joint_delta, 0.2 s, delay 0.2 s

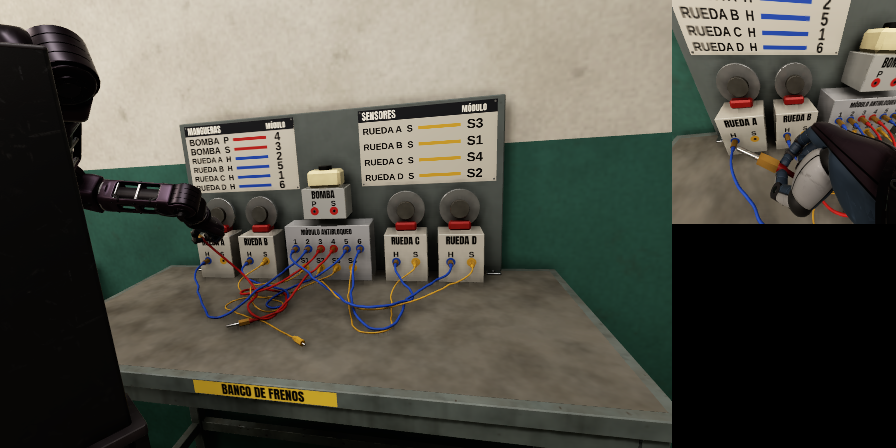R joints 54 -6 125 120 10 -81 -39, 285 -439 171, 61 10 -79, 8 -99 -6, 0, tips 14 30 90, 16 46 92, 5 38 53, -8 35 47, -18 34 43. Torso joints 937. Base. Camera -701 -34 423, 72 -66 -22, -68 -73 -7

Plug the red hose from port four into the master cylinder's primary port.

R527551521543455506528501t502513492i503487491r500500500l500500500
